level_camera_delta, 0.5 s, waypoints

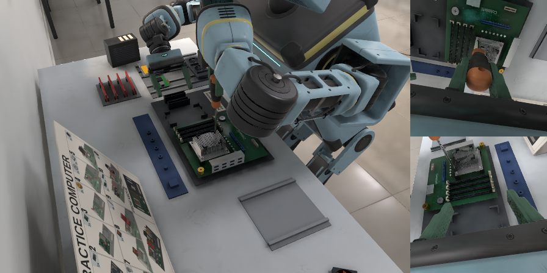R -106 603 904, 33 57 -75, -92 0 -40, 90. L 20 517 780, 0 100 0, 39 0 -92, 31. Base. Camera 732, -1 66 75, 100 2 0

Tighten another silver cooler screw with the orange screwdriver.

R500499499500500500500 L500500500500397500469 B499500500
